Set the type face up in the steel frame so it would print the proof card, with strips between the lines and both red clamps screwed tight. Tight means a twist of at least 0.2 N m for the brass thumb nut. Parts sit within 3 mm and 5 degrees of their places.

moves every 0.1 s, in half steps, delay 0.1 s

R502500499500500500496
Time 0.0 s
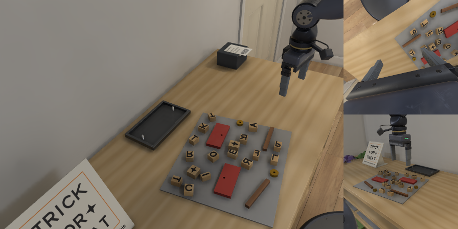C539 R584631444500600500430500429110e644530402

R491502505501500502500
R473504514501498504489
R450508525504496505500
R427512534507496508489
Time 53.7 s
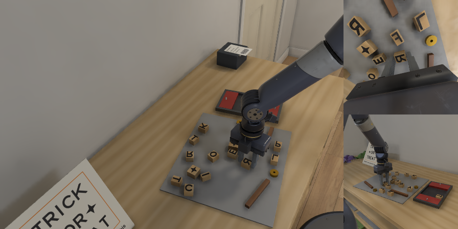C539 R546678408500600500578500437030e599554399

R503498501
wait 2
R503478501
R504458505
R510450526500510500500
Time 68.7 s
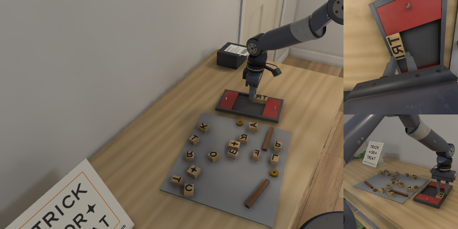C539 R568678496500600500459500409029e613568446

hold
hold
R504500499497500499514
R504500499497500499506
hold
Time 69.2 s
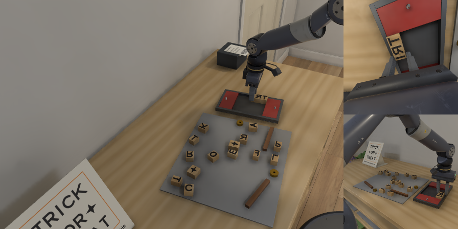C539 R568678496501600499459500409037e613568446

hold
R501486497
R501468497
R489458481502498499500
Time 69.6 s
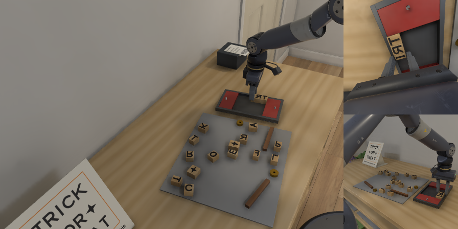C539 R568675496501600499459500409035e613566445

R471462451500496500500
R455472425500494500500
R449488414500494500500
R444496408500494500500
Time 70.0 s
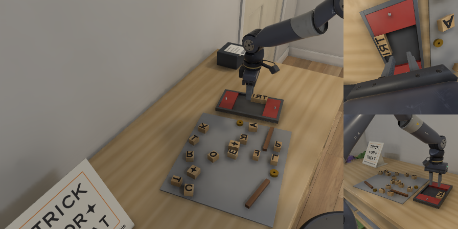C539 R561669484501600500462500407035e611562439

R442500406500492500500
R442498408500492500505
R444498408499494503500
R446498411499494503500
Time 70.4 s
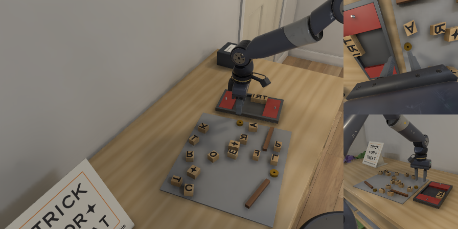C539 R548669464501600500467501405040e605560428

R446498411500494500497
R442500408500494500500
R442498408498492501500
R445498410498492501500
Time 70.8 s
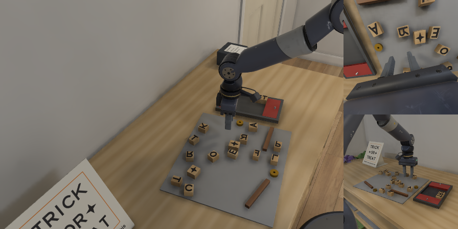C539 R535670444501600500472501404037e598561418

R445498410499494503500
R444498408501494502500
R445496410500494500504
R445498410498494501500
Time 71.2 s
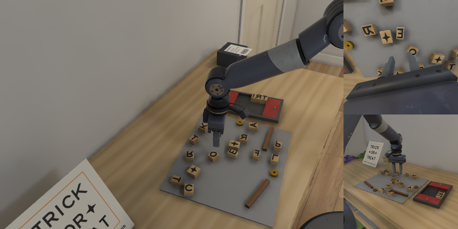C539 R522669423500600501477501403037e592564407

R446498411498492501500
R446498411500492500500
R445498410501494502500
R446500411499494503500
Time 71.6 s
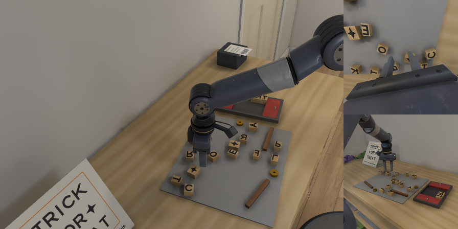C539 R509669404501600500482501402041e585571397

R448502417499494503500
R457508431500494500500
R475512456
R487512477
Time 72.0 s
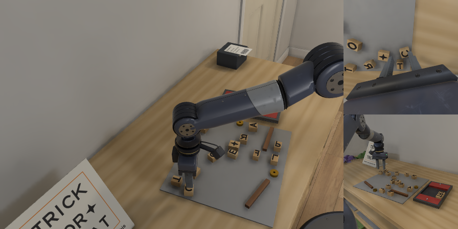C539 R499671387501600501487501401041e579582388

R497506491499500503500
hold
R503498501
hold
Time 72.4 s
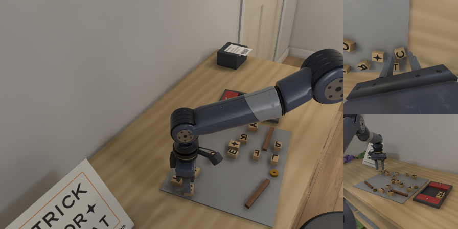C539 R498673385500600500487500401041e578585387

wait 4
R503496501
hold
R503498501
hold
hold
R503510501
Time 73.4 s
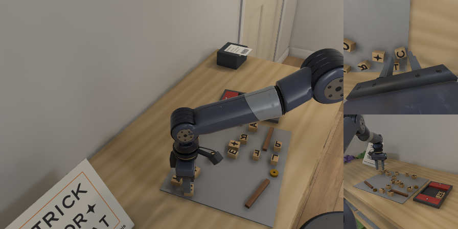C539 R498672385500600500487500401041e578585387

R502520499
R502524499
R501520497
R502512499
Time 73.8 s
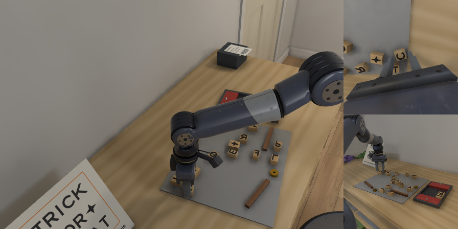C539 R498676385500600500487500401041e577587387

R503504501
R503500501
hold
R502498499500498500479
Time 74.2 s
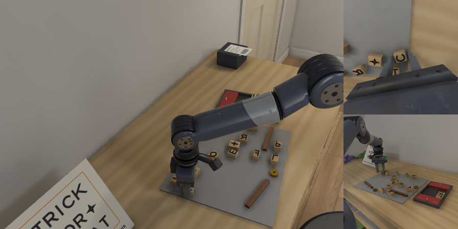C539 R498678385500600500487500401041e577588387

hold
R503498501500500500500
hold
hold
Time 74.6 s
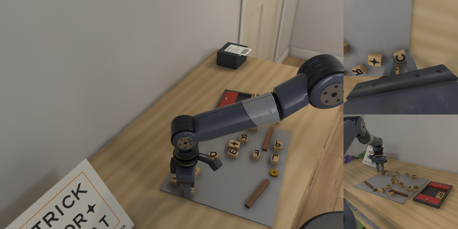C539 R498678385500600500487500401029e577588387

hold
R502476499
R505456502500504500500
R517450522500520500500
R530456546500540500500
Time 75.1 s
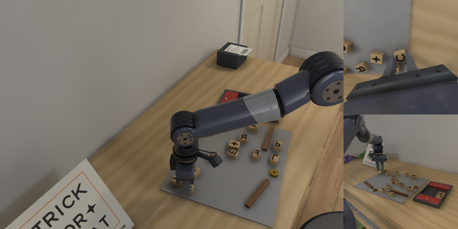C539 R498673386500600500484500401029e578583388

R542468567500558500500
R551486579500570500500
R554496587500574500500
R551498586500574500500
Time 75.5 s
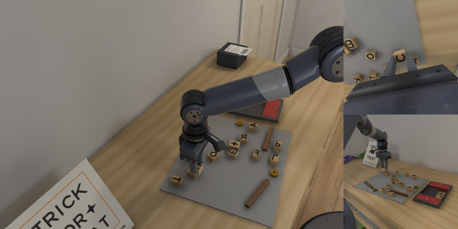C539 R507668401500600500441500419029e585572396

R552498587500576500500
R552498587500574500500
R554498587502576499500
R554498587502576499500
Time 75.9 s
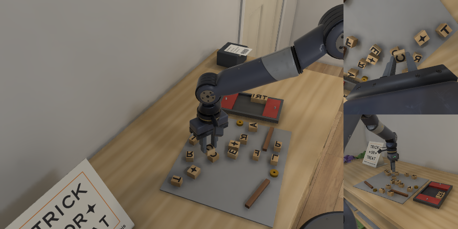C539 R518668421500600500407500464029e591565406

R554498587500574500500
R551498586500574500500
R550498584500576500500
R550496584502574499500
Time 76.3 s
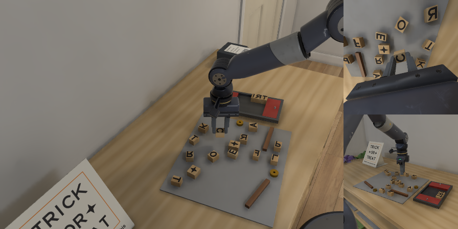C539 R528668438500600500401500515029e595562413

R550498584502574499500
R550500584500574500500
R554500587500576500500
R553498585500576500500
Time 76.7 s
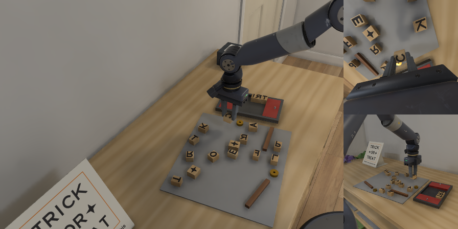C539 R539668456500600500425500566029e600561423

R553496585502576499500
R553496585502574499500
R553498585500574500500
R550498584500574500500
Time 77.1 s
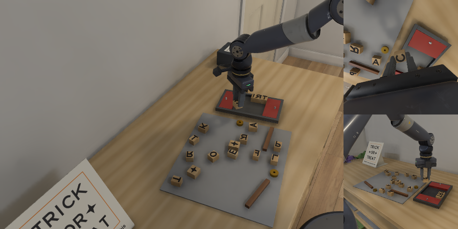C539 R550667476500600500475500597029e606562433

R549500584502572499500
R544502573502564499500
R532510550500546500500
R520514531501530502500
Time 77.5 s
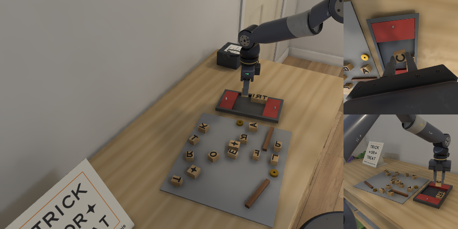C539 R561668493500600500528500596029e611565442

R511512511
R505504502502502499500
R502500499
hold
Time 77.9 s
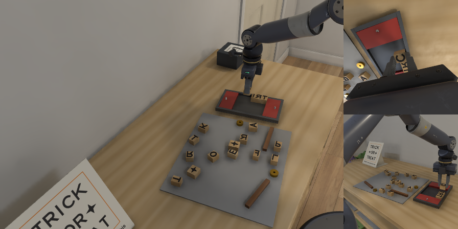C539 R563671498500600500540500592029e612567444

hold
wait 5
R502510499501500502500
R504522499
R504530499
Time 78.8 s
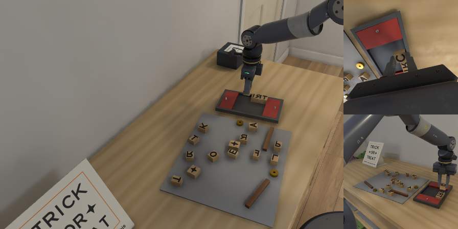C539 R563671498500600500540500592029e612568445

R502528499501500502500
R504520500
R509510501
R510504503
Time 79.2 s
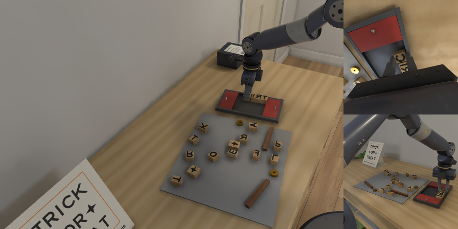C539 R564678498499600501540500592029e611570446

R509500501
hold
R502500499
hold
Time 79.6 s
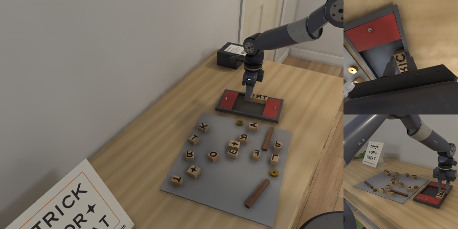C539 R565678498499600500540500592029e611570446

hold
R502500499500500500515
R502500499500500500506
hold
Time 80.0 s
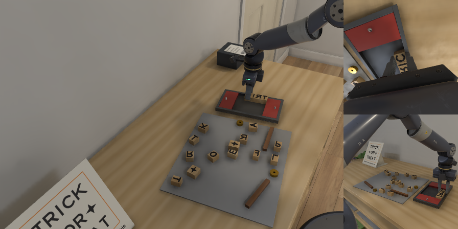C539 R565678498499600500540500591036e611570447

hold
hold
hold
R500488500
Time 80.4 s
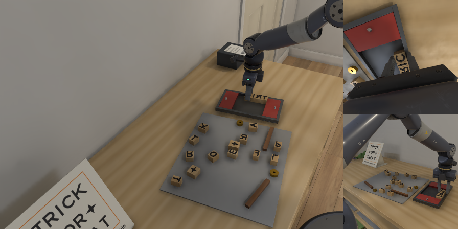C539 R565678498499600500540500592035e611570446

R500470500
R489458487500490500500
R465458468500472500500
R443470449500456500504
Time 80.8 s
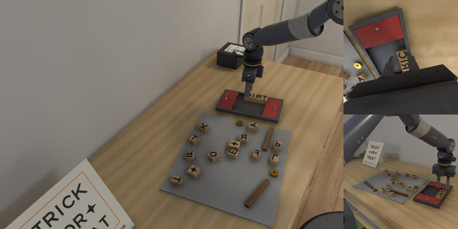C539 R563672496499600500534500594035e612567445

R430486439500446500500
R426498434500440500500
R425500430500438500500
R425498430500440500500
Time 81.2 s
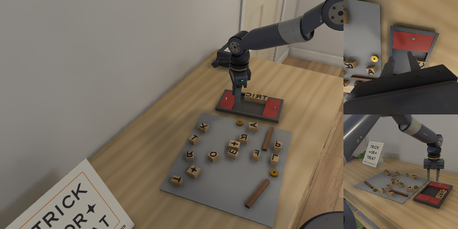C539 R547669482499600500492500600039e605567437

R425498432500440500500
R425500432500440500500
R427498431500440500500
R431500434500442500504
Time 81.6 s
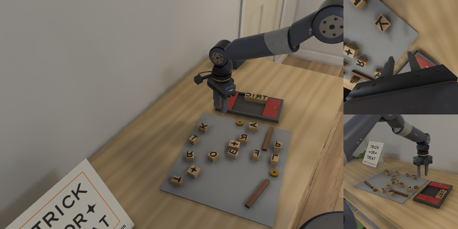C539 R529669467500600500448500585039e596572429

R432500438500446500500
R443506451498456501500
R464514466498470501497
R483514483501484502500
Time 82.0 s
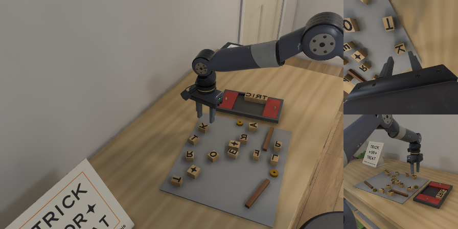C539 R516671455500600500421500561042e588579423

R496506495
hold
R503500501
hold
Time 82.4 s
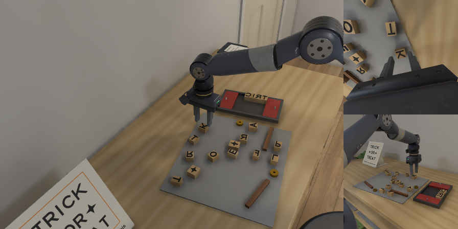C539 R514672454500600501418500557040e586581422

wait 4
R504498500
hold
hold
hold
R503508501
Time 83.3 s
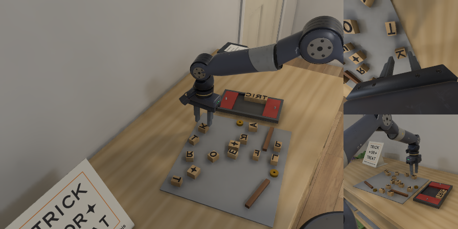C539 R515672454500600500418500557040e586581422

R503520501
R503524501
R504520500
R504512500
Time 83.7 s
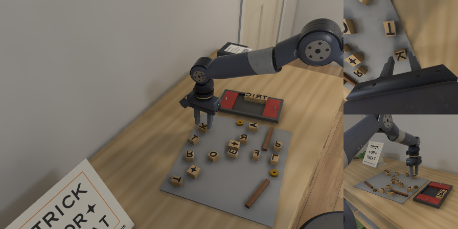C539 R515676454500600500418500557040e586583422

R503506501
hold
hold
R502498499500500500480
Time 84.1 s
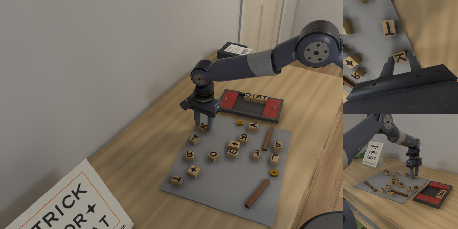C539 R515678454500600500418500557040e585584423

hold
hold
hold
hold
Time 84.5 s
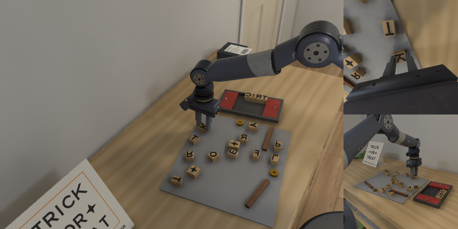C539 R515678454500600500418500557029e585584423

hold
R504480500
R505460502498496501500
R514448514498484501500
R528450528500470500500
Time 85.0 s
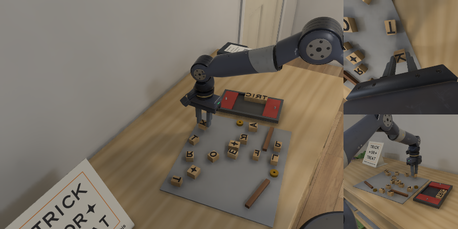C539 R515673454500600500416500555029e586582422

R545466547500452500500
R556488558500438500500
R560500563500432500500
R560500563502430499500
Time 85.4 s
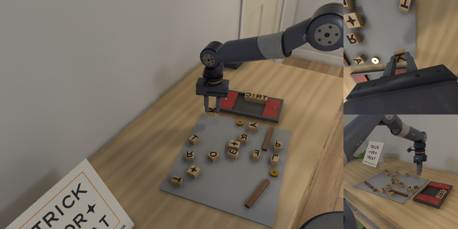C539 R527668467500600500401500512029e594574428

R560498563502430499500
R562498562499430498500
R560498563500430500500
R558498564500430500500
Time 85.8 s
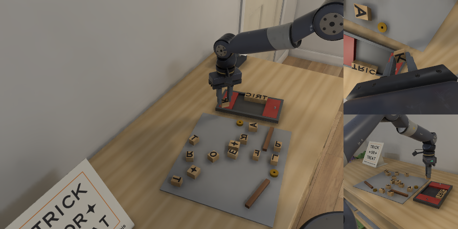C539 R538668479500600500406500466029e598572434

R560498565500430500500
R560500563500432500500
R556500558502436499500
R551504551502442499500
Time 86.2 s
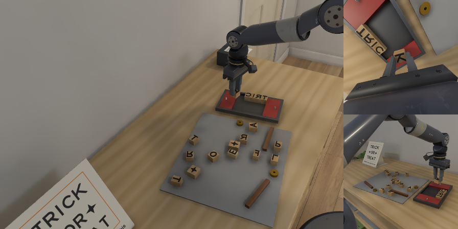C539 R550668493500600500436500423029e605571441

R537510535500458500500
R520514520500476500500
R510510509500488500500
R503504501
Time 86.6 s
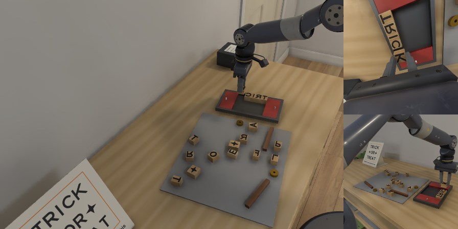C539 R557671501500600500459500409029e609573446

hold
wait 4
R501498497
hold
hold
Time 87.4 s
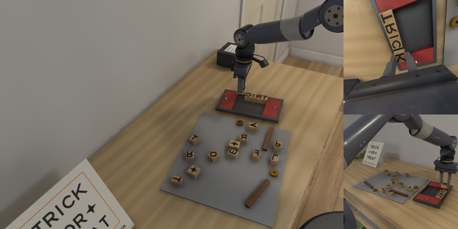C539 R557671500500600500459500409029e608573446

hold
R502506499
R500512500503500501500
R500514500
R502510499
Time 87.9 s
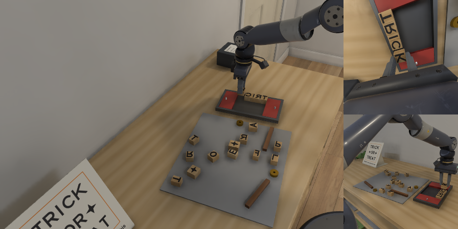C539 R557672500500600500459500409029e608573446

R507506497
R511502496
R507504497
R506510498
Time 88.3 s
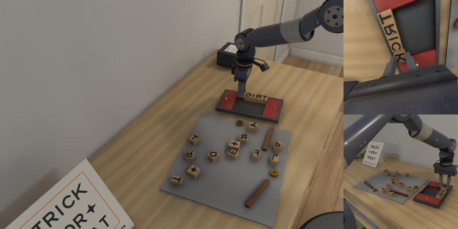C539 R558674500499600501460501409029e608573446

R504516499
R504518500
R505514502
R507506506
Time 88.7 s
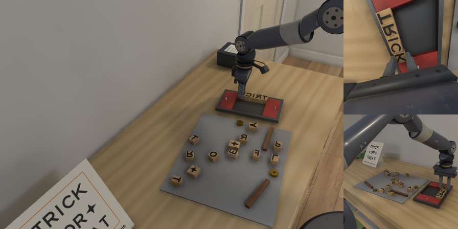C539 R558677500499600501460501409029e608575447

R505502502
hold
hold
R504500499500500500515
